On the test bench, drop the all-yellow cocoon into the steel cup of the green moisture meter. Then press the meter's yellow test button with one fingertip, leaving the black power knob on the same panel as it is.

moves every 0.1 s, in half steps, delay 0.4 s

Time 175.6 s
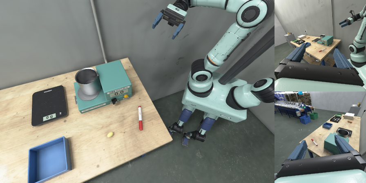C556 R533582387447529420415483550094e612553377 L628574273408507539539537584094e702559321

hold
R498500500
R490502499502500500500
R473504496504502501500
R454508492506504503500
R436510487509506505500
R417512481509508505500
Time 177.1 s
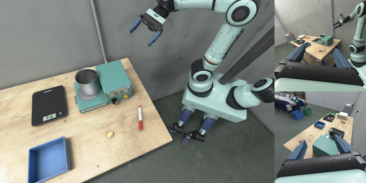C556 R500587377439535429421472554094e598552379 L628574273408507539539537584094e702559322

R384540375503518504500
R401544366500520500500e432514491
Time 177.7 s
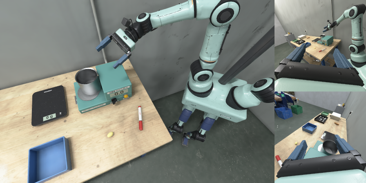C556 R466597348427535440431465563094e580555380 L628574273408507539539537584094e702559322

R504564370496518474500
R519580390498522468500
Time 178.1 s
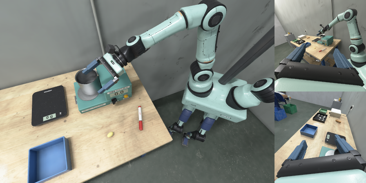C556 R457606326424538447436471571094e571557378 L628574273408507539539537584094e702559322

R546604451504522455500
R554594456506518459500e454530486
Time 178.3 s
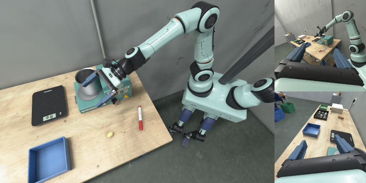C556 R458612314425544451438477575094e566560376 L628574273408507539539537584094e702559322

R559582461507514461500
R556570470507512465500
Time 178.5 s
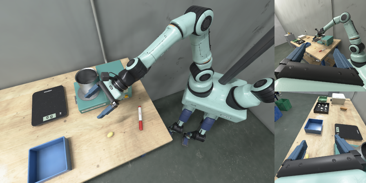C556 R461624306428556458443487581094e558563374 L628574273408507539539537584094e702559322

R553556474508508471500
R546542480507506477500
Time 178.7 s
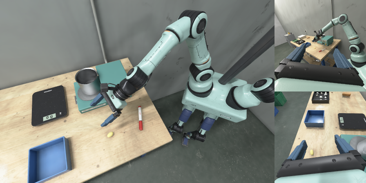C556 R464630303432563462446491583094e556565373 L628574273408507539539537584094e702559322

R534530485506504483500
R521518493503502490500
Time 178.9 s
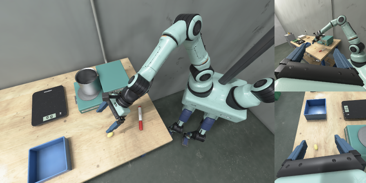C556 R470638300439572467449496586094e552567372 L628574273408507539539537584094e702559322

hold
R504502499500500498500
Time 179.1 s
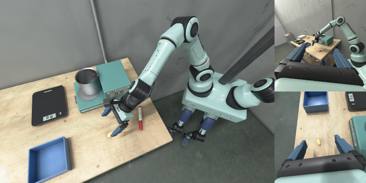C556 R476643297446579471451499587094e549570370 L628574273408507539539537584094e702559321

R500500500
hold
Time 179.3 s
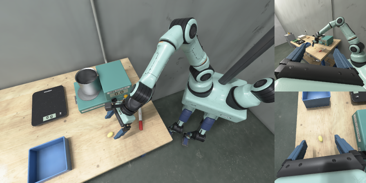C556 R478645296449581472452499588094e548571370 L628574273408507539539537584094e702559321

hold
R492518497500500500460
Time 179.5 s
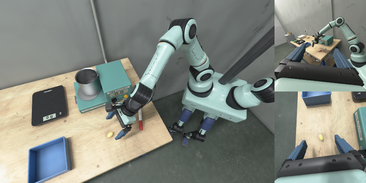C556 R478646296449582472452500587094e548571370 L628574273408507539539537584094e702559321

R485536492500500500460
R476554487500500500460
R472560486500500500487e458542488
R474560485
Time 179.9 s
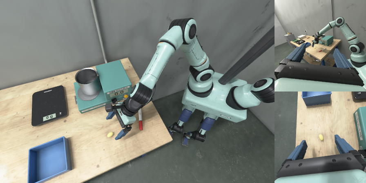C556 R478646296449582472452500588094e548571370 L628574273408507539539537584094e702559321

R478556489
R484542490
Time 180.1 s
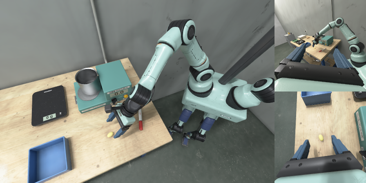C556 R477650295450582472452500587054e545574368 L629574273408507539539537584094e702559321

R489532493
hold
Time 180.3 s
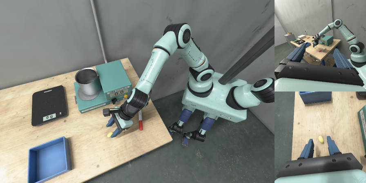C556 R474655294450582472452500588046e541578367 L628574273408507539539537584094e702559322

hold
R500500500
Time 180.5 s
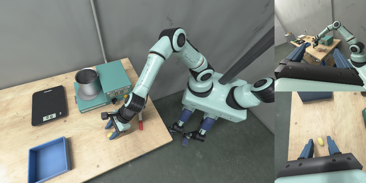C556 R472659293450582472452500588046e539580367 L628574273408507539539537584094e702559322

hold
hold
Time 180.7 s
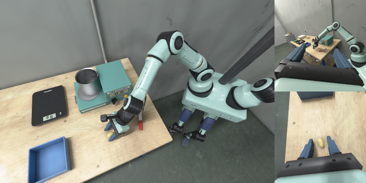C556 R471663292450582472452500588046e537582365 L628574273408507539539537584094e702559322

R500500500500500500473
hold
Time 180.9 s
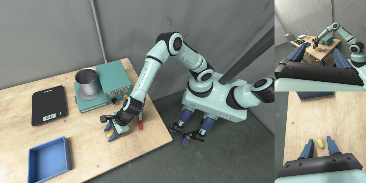C556 R471663292450582472452500588046e537582365 L628574273408507539539537584094e702559321

hold
hold
hold
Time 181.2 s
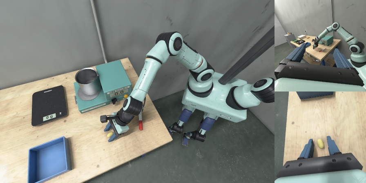C556 R471663292450582472452500588038e537582365 L628574273408507539539537584094e702559321

hold
hold
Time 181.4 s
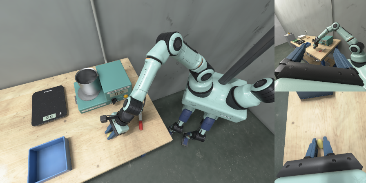C556 R471663292450582472452500588021e537582365 L628574273408507539539537584094e702559321

R500498500500500500497
R500494500
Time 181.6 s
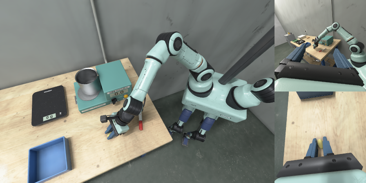C556 R471663292450582472452500588019e537582365 L628574273408507539539537584094e702559321

R502480502
R503462504500500500497
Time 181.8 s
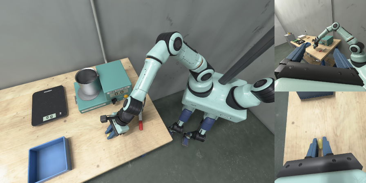C556 R471663292450582472452500588019e537582365 L628574273408507539539537584094e702559321

R501436508
R496414515500504500497
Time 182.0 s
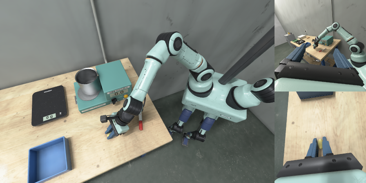C556 R471663292450582472452500588017e537582365 L628574273408507539539537584094e702559321

R489396526500510500497
R483392537500518498497
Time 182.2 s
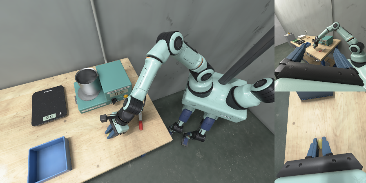C556 R471660293450582472452500588016e538581366 L628574273408507539539537584094e702559321

R475394552500524498497
R468400563500526498497
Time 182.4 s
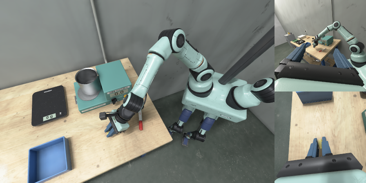C556 R471653294449582472452500588015e541578367 L628574273408507539539537584094e702559321

R460412578502528500497
R454424587502528500497
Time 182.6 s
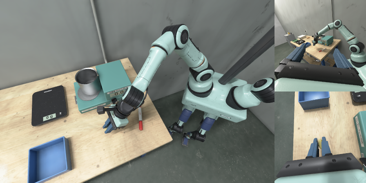C556 R470643297448582475457500590014e544575369 L628574273408507539539537584094e702559321

R449440598502528500497
R448452604500528500497
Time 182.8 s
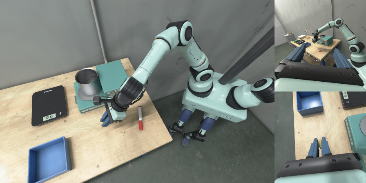C556 R468636300447582478462501592014e545573370 L628574273408507539539537584094e702559321

R446464608500528500500
R445472611500528500497
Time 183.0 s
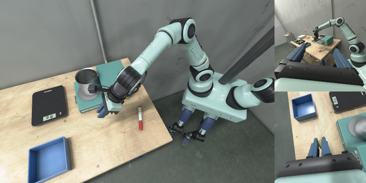C556 R463626310445582484472500596013e548570372 L628574273408507539539537584094e702559321

R443484615500528498500
R443494615500528500500
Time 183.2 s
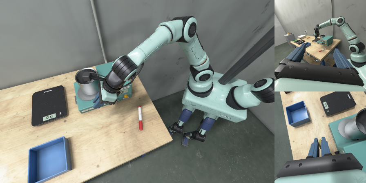C556 R460623316445582488478500598013e549570372 L628574273408507539539537584094e702559321

R443506613500526500500
R446518604502524500500
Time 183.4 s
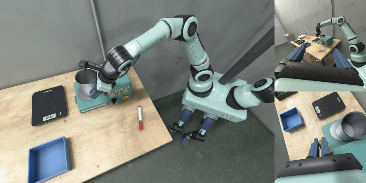C556 R454619329444582494489500599012e549570374 L628574273408507539539537584094e702559321

R450538588502518500500
R456552565500512500500
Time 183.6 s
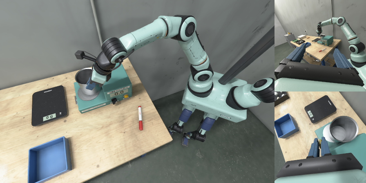C556 R450618337444583497496500600012e548570375 L628574273408507539539537584094e702559321

R467560541500508500500
R477558521
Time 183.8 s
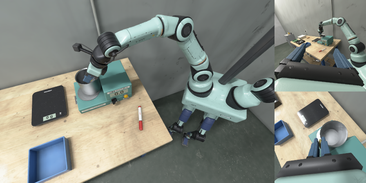C556 R444619349444583503506500600012e545573377 L629574273408507539539537584094e702559321

R485546508
R490536503
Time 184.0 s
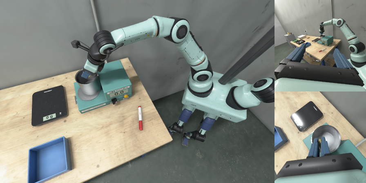C556 R439623356444583506510500599012e542575379 L628574273408507539539537584094e702559321

hold
R498510500
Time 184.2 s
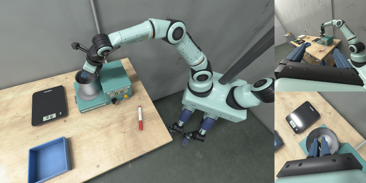C556 R437627358444583506512500599012e541576379 L628574273408507539539537584094e702559321

hold
hold
